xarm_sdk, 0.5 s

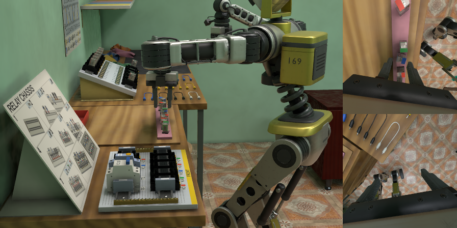R 384 -242 204, 0 0 -100, 0 -100 0, 110. L 371 225 79, 0 0 -100, -90 -43 0, 40. Base. Camera -574 1546 515, 54 -79 -28, -83 -56 -1
right.set_servo_cartesian([383.9, -242.3, 203.8, -180.0, 0.0, 0.0])
right.set_gripper_position(850)
left.set_servo_cartesian([370.8, 225.5, 78.9, 179.9, -0.1, -64.6])
left.set_gripper_position(310)
base.move(0.0, 0.0, 0.0)

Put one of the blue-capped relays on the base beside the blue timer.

left.set_servo_cartesian([369.6, 222.3, 51.7, 179.9, -0.1, -65.1])
